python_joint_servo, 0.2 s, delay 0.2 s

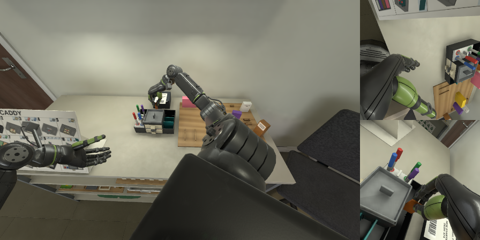R joints 27 51 5 70 75 -81 -45, 501 -496 124, 2 9 -100, 87 49 6, 0, tips 15 40 124, 24 54 126, 6 54 125, -10 43 56, -22 42 51. L joints 63 10 -65 75 92 -72 110, 464 -145 182, -43 -88 -20, -28 -8 96, 96, tips 15 12 123, 21 -106 124, 4 -106 125, -13 -107 122, -28 -104 102. Torso joints 453. Base. Head -58 47. Camera 66 -71 621, 36 -58 -73, -85 -53 0
right.servo_j([0.469, 0.896, 0.081, 1.220, 1.308, -1.410, -0.788])
right.gripper.move(0.000)
right.move_thumb(0.015, 0.040, 0.124)
right.move_index(0.024, 0.054, 0.126)
right.move_middle(0.006, 0.054, 0.125)
right.move_ring(-0.010, 0.043, 0.056)
right.move_little(-0.022, 0.042, 0.051)
left.servo_j([1.105, 0.179, -1.131, 1.302, 1.604, -1.262, 1.919])
left.gripper.move(0.096)
left.move_thumb(0.015, 0.012, 0.123)
left.move_index(0.021, -0.106, 0.124)
left.move_middle(0.004, -0.106, 0.125)
left.move_ring(-0.013, -0.107, 0.122)
left.move_little(-0.028, -0.104, 0.102)
torso.move(0.453)
base.move(0.000, 0.000, 0.000)
head.move(-1.012, 0.821)

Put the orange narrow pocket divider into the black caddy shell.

right.servo_j([0.448, 0.888, 0.084, 1.230, 1.298, -1.386, -0.798])
right.move_thumb(0.019, 0.061, 0.115)
right.move_index(0.021, 0.041, 0.120)
right.move_middle(0.005, 0.045, 0.120)
right.move_ring(-0.010, 0.043, 0.055)
